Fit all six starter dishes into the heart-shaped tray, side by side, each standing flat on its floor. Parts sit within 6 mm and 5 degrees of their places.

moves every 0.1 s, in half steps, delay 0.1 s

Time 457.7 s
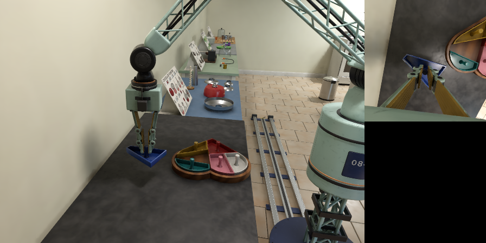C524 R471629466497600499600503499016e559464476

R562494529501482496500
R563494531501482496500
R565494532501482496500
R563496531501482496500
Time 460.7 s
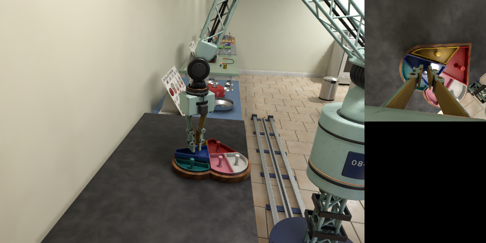C524 R518642489499600500590501543016e568451489

R500506500
R500508500
R500508500
R500506500
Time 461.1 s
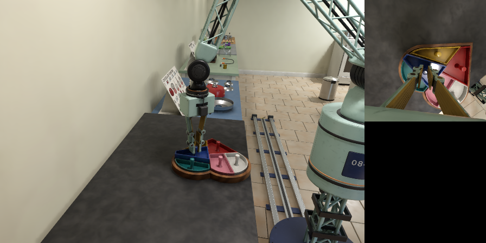C524 R517644489499600500590501543016e567453489

R500506500
R501506498
R501506498
R502506501
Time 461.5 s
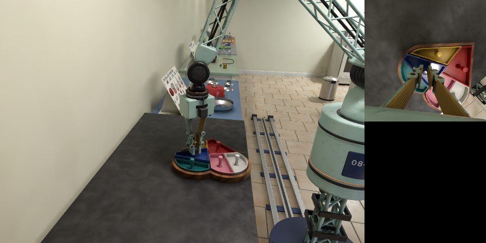C524 R517646488499600500590501543016e566454489

R500508500
R500508500
R499506502
R499504502
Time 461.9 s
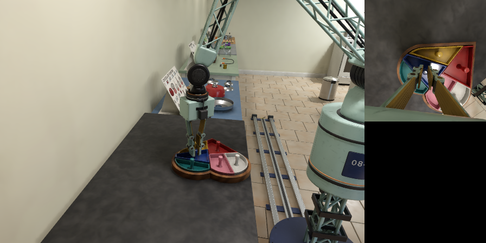C524 R518647489500600500590501543016e565455489

R500504500
hold
R500502500
R502502501
